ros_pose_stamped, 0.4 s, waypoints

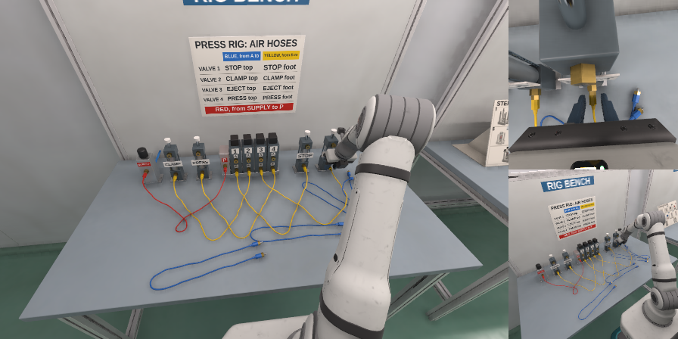R 677 -260 855, 43 1 -90, 0 -100 0, 28. Base. Head -6 40. Camera 9 141 1431, 76 -8 -64, -10 -99 0
pose: {position: {x: 0.6772, y: -0.2603, z: 0.8550}, orientation: {x: -0.975, y: -0.002, z: -0.221, w: 0.003}}
gripper: {position: 0.0280}
base: {forward: 0.0000, left: 0.0000, turn_left: 0.000}
head: {pan: -0.103, tilt: 0.697}

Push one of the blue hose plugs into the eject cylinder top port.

pose: {position: {x: 0.6462, y: -0.2687, z: 0.8896}, orientation: {x: -0.977, y: 0.047, z: -0.209, w: -0.007}}
gripper: {position: 0.0241}
base: {forward: 0.0002, left: 0.0000, turn_left: 0.000}
head: {pan: -0.102, tilt: 0.698}
